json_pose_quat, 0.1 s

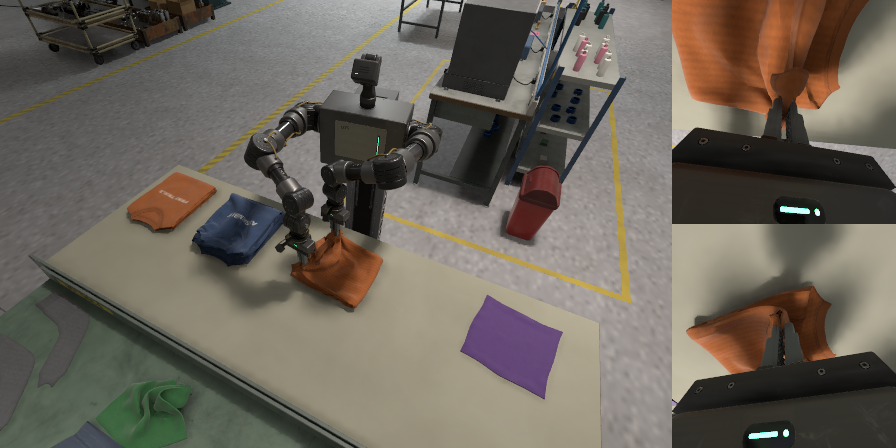R 587 -75 942, 1 7 -100, -31 -95 -7, 5. L 404 -9 940, 10 6 -99, -30 -95 -8, 8. Base. Camera 1351 302 2016, -66 -22 -72, -32 95 2
{"right": {"position": [0.587, -0.075, 0.942], "rotation": [0.034, -0.987, 0.158, 0.001], "gripper": 0.005}, "left": {"position": [0.404, -0.009, 0.940], "rotation": [0.035, -0.986, 0.154, -0.046], "gripper": 0.008}, "base": [0.000, 0.000, 0.000]}

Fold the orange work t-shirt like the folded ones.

{"right": {"position": [0.590, -0.052, 0.942], "rotation": [0.035, -0.990, 0.140, -0.003], "gripper": 0.000}, "left": {"position": [0.405, 0.007, 0.941], "rotation": [0.036, -0.989, 0.137, -0.046], "gripper": 0.007}, "base": [0.000, 0.000, -0.035]}
